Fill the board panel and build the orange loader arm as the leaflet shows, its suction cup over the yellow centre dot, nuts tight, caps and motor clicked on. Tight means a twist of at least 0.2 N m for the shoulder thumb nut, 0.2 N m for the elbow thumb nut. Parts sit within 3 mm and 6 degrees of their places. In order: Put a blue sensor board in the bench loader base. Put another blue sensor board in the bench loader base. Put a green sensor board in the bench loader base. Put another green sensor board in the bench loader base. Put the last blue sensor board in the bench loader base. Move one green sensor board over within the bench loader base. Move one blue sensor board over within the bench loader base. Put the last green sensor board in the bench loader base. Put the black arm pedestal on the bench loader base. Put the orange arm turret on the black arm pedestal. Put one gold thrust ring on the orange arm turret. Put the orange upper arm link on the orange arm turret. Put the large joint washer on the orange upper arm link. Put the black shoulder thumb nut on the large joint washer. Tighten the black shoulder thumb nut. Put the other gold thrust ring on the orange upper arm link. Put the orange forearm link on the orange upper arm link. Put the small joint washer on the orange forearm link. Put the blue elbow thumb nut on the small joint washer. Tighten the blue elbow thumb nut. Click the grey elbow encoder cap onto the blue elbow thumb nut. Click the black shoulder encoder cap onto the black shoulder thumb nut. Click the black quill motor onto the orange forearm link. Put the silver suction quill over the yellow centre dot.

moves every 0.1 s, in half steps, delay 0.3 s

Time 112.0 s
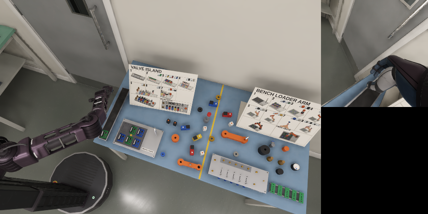C566 R409788403500600500487500599020t513523605i520555605m505556606r492533556l483533550e419709324

B555524500
B550522499
B543519499
B536515500
B527511500
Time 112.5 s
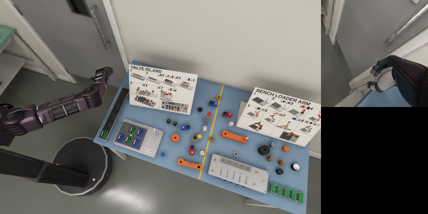C566 R405788439500600500488500599020t513523605i520555605m505556606r492533556l483533550e415709359

B517508500
B507504500
hold
B501500500
B502500500
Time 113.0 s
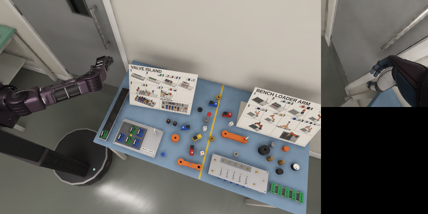C566 R403788458500600500488500599020t513523605i520555605m505556606r492533556l483533550e413709378

B503501500
B504502500
B505503500
B506503500
B507503500
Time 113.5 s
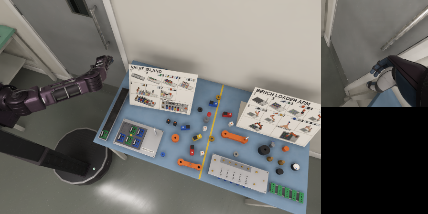C566 R403788459500600500488500599020t513523605i520555605m505556606r492533556l483533550e413709379

B507503499
B508503499
B509503500
B509504500
B509504500
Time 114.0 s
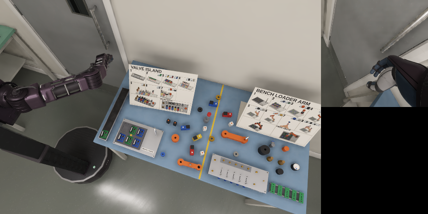C566 R402788462500600500488500599020t513523605i520555605m505556606r492533556l483533550e412709383

B509504500
B510504500
B510505500
B510505500
B510504500
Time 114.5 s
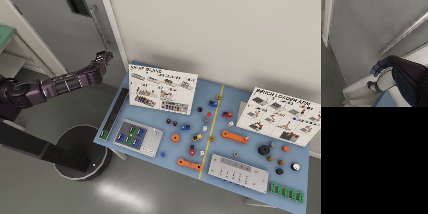C566 R402788468500600500488500599020t513523605i520555605m505556606r492533556l483533550e412709389

B510504500
B509504500
B509504500
B508504500
B508503500
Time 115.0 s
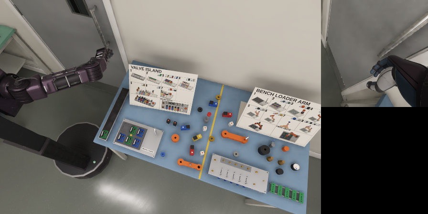C566 R401788474500600500488500599020t513523605i520555605m505556606r492533556l483533550e411709395

B507503500
B507503500
B506503500
B505502500
B504502500
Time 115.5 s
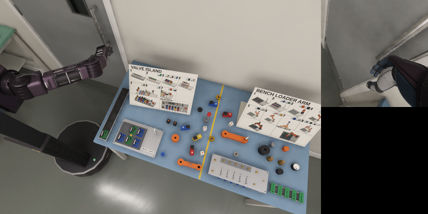C566 R401788478500600500488500599020t513523605i520555605m505556606r492533556l483533550e411709399

B504501500
B503501500
hold
hold
hold
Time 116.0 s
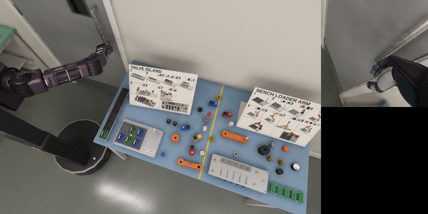C566 R400788481500600500488500599020t513523605i520555605m505556606r492533556l483533550e410709402

B501501500
B502501500
B503501499
B504502500
B505502500
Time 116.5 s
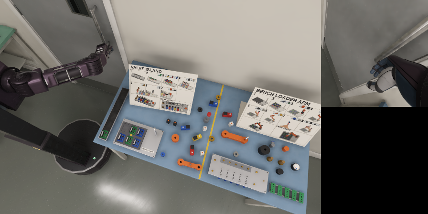C566 R400788481500600500488500599020t513523605i520555605m505556606r492533556l483533550e410709402

B505502500
B505502500
B504502500
B504502500
B503501500
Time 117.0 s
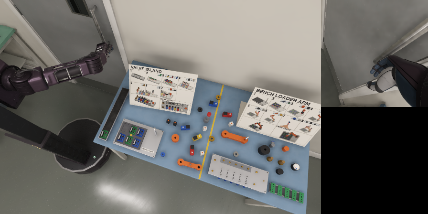C566 R400788484500600500488500599020t513523605i520555605m505556606r492533556l483533550e410709404

B503501500
hold
hold
Ri500502501
hold
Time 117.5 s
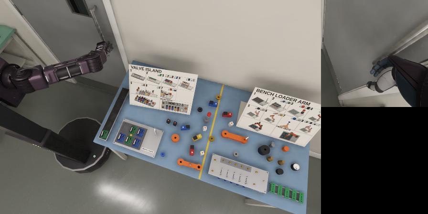C566 R400788486500600500488500599019t513523605i520554605m505556606r492533556l483533550e410709406

hold
R495502518
R494506535500498500500
R492512548500498500500i501505501
R491522559i502511502
R488526558i502514502
R477526549i502516502
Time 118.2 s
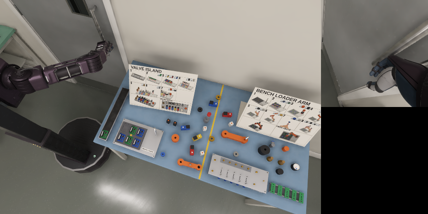C566 R400788487500600501487499599015t513523605i519547604m505556606r492533556l483533550e408711408

R472516525i502515501
R466502512i503516501
Ri503516501
Ri504514501
R465498517i505513501
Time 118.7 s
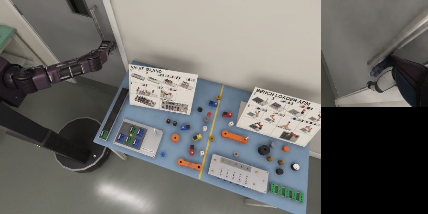C566 R403793494498600502489498599018t513523605i518552605m505556606r492533556l483533550e404716413

R465498517
Ri506512500
Ri506511500
hold
Ri506510500
hold
R472500511496488493500i506510500
R485502500496484493500
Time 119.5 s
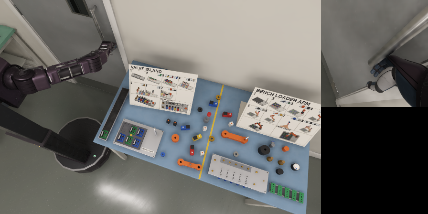C566 R403794493497600502490498600020t513523605i519557605m505556606r492533556l483533550e404717413

R505508484496480493500
R531516463496478493500i505506501
R553520448498476494500i503501501
R572520441499478496500i497493500
R564526449499482498500i495491500
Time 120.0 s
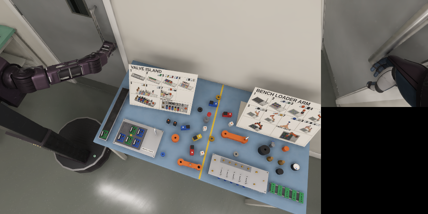C566 R405795491498600500480499598025t513523605i524566606m505556606r492533556l483533550e404720410

R542536466499486498500i496492499
R518538484
R504532493
R499520496i499499500
hold
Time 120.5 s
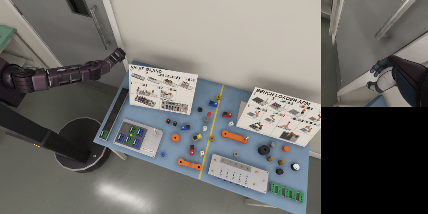C566 R419803480499600500466500594020t513523605i521556605m505556606r492533556l483533550e402728408

hold
hold
hold
hold
hold
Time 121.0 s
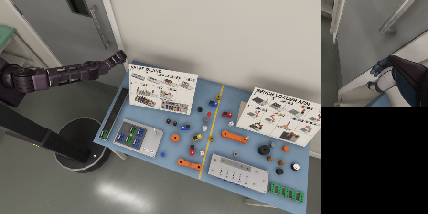C566 R419806480500600500467500594020t513523605i520555605m505556606r492533556l483533550e400730409

Rt500505500i500495500m500494500
hold
Rt500505500i500494500m500494500
Rt500505500i500494500m500494500
Rt500505500i500494500m500494500
Rt500505500i500494500m500494500
Rt500505500i500495500m500495500
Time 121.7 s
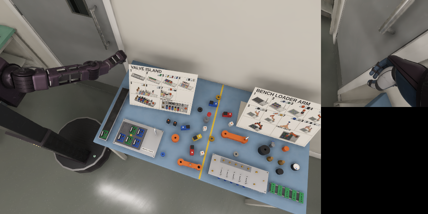C566 R419806480500600500467500594009t513528605i520550606m505550606r492533556l483533550e400730409

Rt500503499i500498499m500498499
Rt500507498i499496498m500496498r500500499l500500499
Rt501511496i498493497m500494497r500500497l500500498
Rt501509497i499496498m500495498
Rt501505498i500499499m500498499r500500497l500500498
